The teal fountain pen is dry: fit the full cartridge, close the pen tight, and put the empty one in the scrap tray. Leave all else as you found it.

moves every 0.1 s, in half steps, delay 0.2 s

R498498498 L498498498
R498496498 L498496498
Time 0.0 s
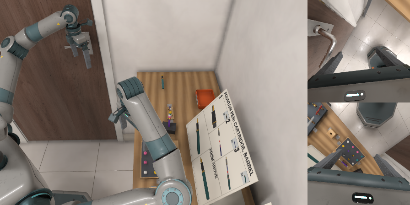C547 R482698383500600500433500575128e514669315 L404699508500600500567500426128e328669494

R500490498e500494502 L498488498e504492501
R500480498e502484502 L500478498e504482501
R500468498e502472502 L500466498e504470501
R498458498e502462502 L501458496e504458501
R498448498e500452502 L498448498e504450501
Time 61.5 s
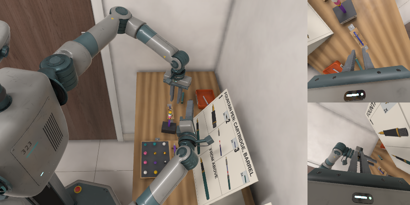C547 R541689423517500599527596495009e469710300 L528731461501600500405500532026e459637505

L478512462500450502500
L485506477498470502500
hold
L495498493
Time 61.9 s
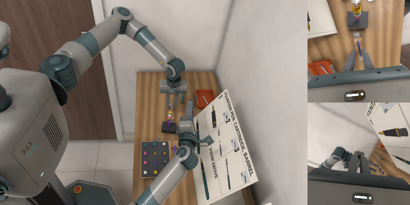C547 R541689423517500599527596495009e469710300 L524734454500600501400500499026e461637504

hold
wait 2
L498504500
L498510502
L497520504
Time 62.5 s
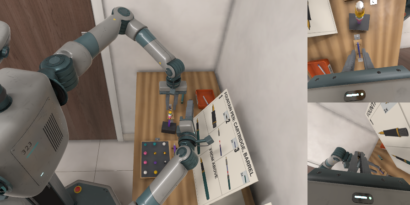C547 R541689423517500599527596495009e469710300 L523734454500600500400500497026e461637504

L497526504502502498500
L497528504
L498524502
L498520502500500500500
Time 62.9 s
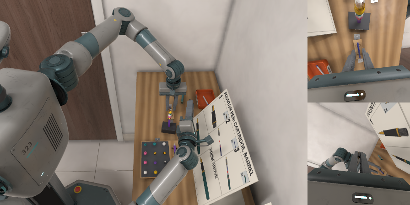C547 R541689423517500599527596495009e469710300 L523737454500600500400500498026e462638504

L498516500
L498510500
L498506498
hold
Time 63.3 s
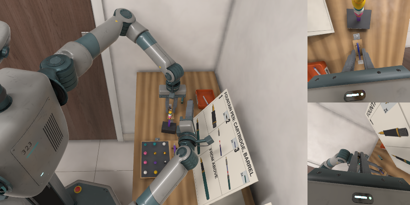C547 R541689423517500599527596495009e469710300 L523741455500600500400500498026e463638503

hold
hold
L498498500500500500484
hold
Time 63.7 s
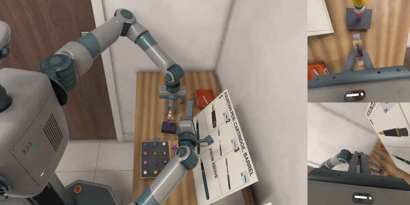C547 R541689423517500599527596495009e469710300 L523742455500600500400500498026e463638503

hold
hold
L498496498500500500491
hold
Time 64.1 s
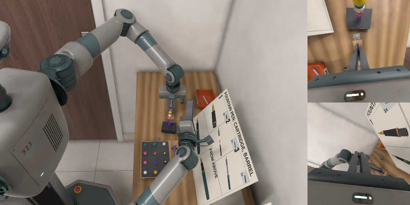C547 R541689423517500599527596495009e469710300 L524742455500600500400500498009e463638503

hold
L498488498
L496478499500502498500
L496464501500514498500
L495454505500528500500
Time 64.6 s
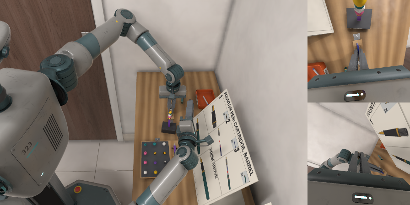C547 R541689423517500599527596495009e469710300 L524741455500600500400500498006e463638503

L494448509500550500500
L494448513502568502500
L494448515502582500500
L496450515500590500500
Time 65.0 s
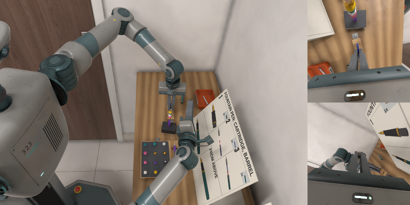C547 R541689423517500599527596495009e469710300 L523734456500600500401500516006e459637505

L496450514500594500500
L500450512500594500500
L503450509500594500500
L505450507502594500500
